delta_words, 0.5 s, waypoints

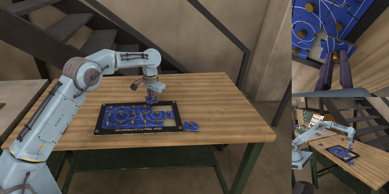R 5 520 785, -1 100 1, -74 -1 67, 13. Base. Camera 594, -2 56 83, 100 3 0

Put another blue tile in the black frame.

R right 21 down 26 near 17 cw 9 close 13 B500500500
